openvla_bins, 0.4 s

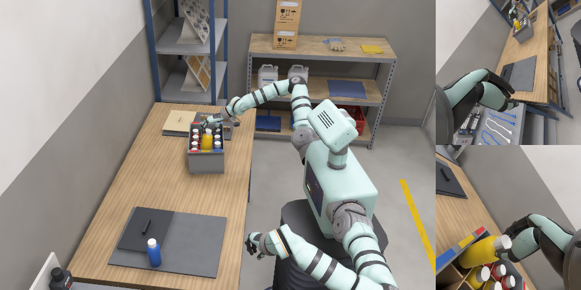R -50 -67 1857, -33 72 61, -93 -16 -32, 25, tips 13 15 104, 18 54 105, 4 53 105. L 120 337 1162, -4 78 62, 60 52 -61, 12, tips 12 -27 105, 17 -52 105, 4 -51 106. Base. Camera 1307, -1 -80 -60

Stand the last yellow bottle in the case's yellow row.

134 134 131 128 128 128 34 128 128 128 128 128 128 128 128 128 128 128 128 128 128 128 37 128 128 128 128 128 128 128 128 128 128 128 128
